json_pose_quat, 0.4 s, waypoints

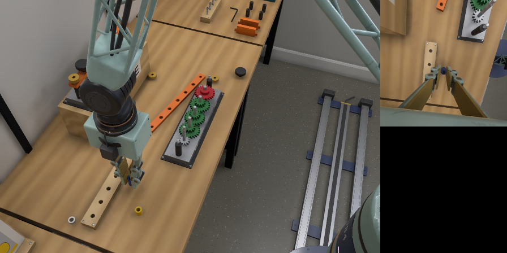R 697 49 57, 1 0 -100, -100 0 -1, 17. Camera 380 448 878, 22 -58 -78, -94 -35 0
{"arm": {"position": [0.697, 0.049, 0.057], "rotation": [0.002, -0.708, 0.706, -0.002], "gripper": 0.017}}

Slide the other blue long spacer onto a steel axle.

{"arm": {"position": [0.660, -0.053, 0.122], "rotation": [0.001, -0.708, 0.706, 0.001], "gripper": 0.000}}
